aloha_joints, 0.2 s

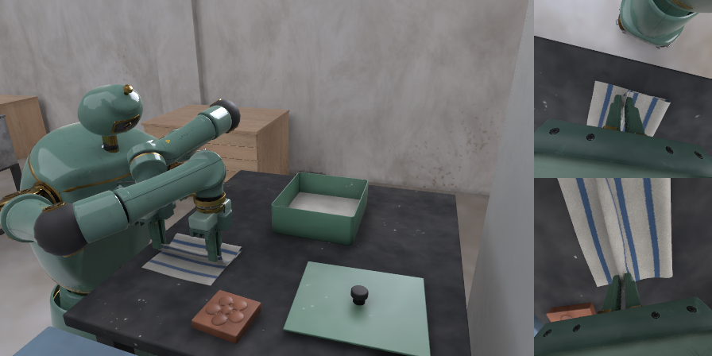R joints 129 21 -89 91 -116 119 -156, 575 -64 41, -1 0 -100, -13 99 0, 8. L joints 145 -2 -96 101 148 -94 133, 420 -83 41, -1 0 -100, -13 99 0, 8. Torso joints 82. Base. Camera 1077 -669 546, -47 80 -38, 87 49 -3
[2.534, -0.031, -1.677, 1.759, 2.585, -1.633, 2.329, 0.07, 2.248, 0.362, -1.549, 1.595, -2.025, 2.071, -2.722, 0.07, 0.082, 0.000, 0.000, 0.000]

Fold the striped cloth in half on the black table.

[2.516, -0.052, -1.687, 1.749, 2.557, -1.614, 2.329, 0.07, 2.232, 0.382, -1.556, 1.612, -2.032, 2.057, -2.719, 0.07, 0.082, 0.000, 0.000, 0.000]
